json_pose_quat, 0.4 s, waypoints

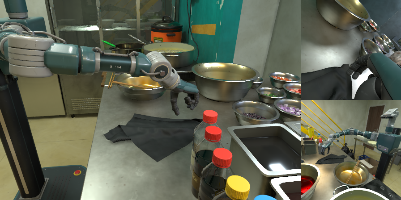R 673 -322 896, 12 4 -99, 89 43 12, 45, tips 15 17 124, 23 77 125, 6 77 125, -10 40 66, -22 39 59. Camera 474 -988 1253, 10 90 -43, 99 -12 0
{"arm": {"position": [0.673, -0.322, 0.896], "rotation": [0.042, 0.530, 0.846, 0.047], "gripper": 0.045, "thumb": [0.015, 0.017, 0.124], "index": [0.023, 0.077, 0.125], "middle": [0.006, 0.077, 0.125], "ring": [-0.010, 0.040, 0.066], "little": [-0.022, 0.039, 0.059]}}

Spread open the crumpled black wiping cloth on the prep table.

{"arm": {"position": [0.588, -0.381, 0.900], "rotation": [0.012, 0.319, 0.947, 0.021], "little": [-0.021, 0.039, 0.060]}}
